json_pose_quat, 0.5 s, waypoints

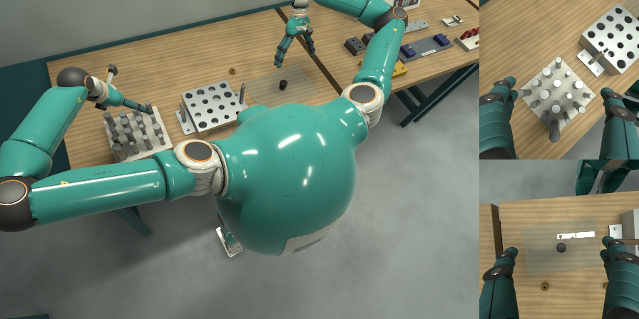R 371 -273 1048, -34 1 -94, 2 100 0, 126, tips 0 -75 146, 12 74 147, -12 74 147. L 376 342 1054, 34 -33 -88, -70 -71 0, 126, tips 0 75 145, 12 -74 147, -12 -74 147. Base. Camera -236 296 1771, 37 -25 -89, -41 -91 8
{"right": {"position": [0.371, -0.273, 1.048], "rotation": [0.173, -0.008, -0.985, -0.002], "gripper": 0.126, "thumb": [0.000, -0.075, 0.146], "index": [0.012, 0.074, 0.147], "middle": [-0.012, 0.074, 0.147]}, "left": {"position": [0.376, 0.342, 1.054], "rotation": [0.092, 0.898, -0.366, 0.226], "gripper": 0.126, "thumb": [0.000, 0.075, 0.145], "index": [0.012, -0.074, 0.147], "middle": [-0.012, -0.074, 0.147]}, "base": [0.000, 0.000, 0.000]}

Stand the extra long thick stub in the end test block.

{"right": {"position": [0.371, -0.274, 1.048]}, "left": {"position": [0.356, 0.361, 1.053], "rotation": [0.077, 0.907, -0.370, 0.184], "gripper": 0.106, "thumb": [0.000, 0.061, 0.145], "index": [0.012, -0.058, 0.147], "middle": [-0.012, -0.058, 0.147]}}
